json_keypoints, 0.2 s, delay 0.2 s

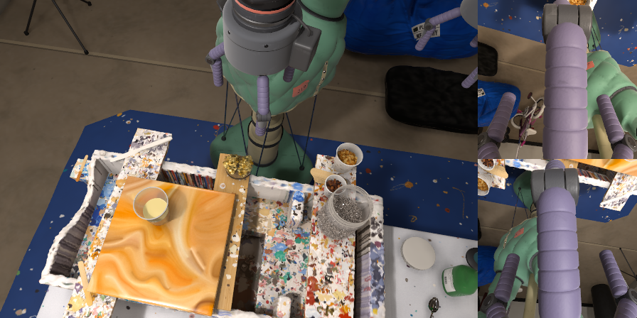R 396 -416 694, 0 0 -100, 0 -100 0, 102. L 492 -59 641, 0 0 -100, 0 -100 0, 102. Camera 618 -604 1075, -36 26 -89, 57 82 1
{"right": {"points": [395.7, -415.8, 814.4, 395.7, -354.7, 694.5, 395.6, -476.7, 694.3]}, "left": {"points": [492.1, -59.1, 760.8, 491.9, -120.0, 640.8, 492.0, 2.0, 640.9]}}

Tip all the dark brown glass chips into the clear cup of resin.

{"right": {"points": [396.9, -403.5, 793.5, 396.9, -359.6, 673.7, 403.0, -446.3, 673.4]}, "left": {"points": [491.9, -59.0, 760.3, 491.7, -119.9, 640.3, 491.8, 2.1, 640.4]}}
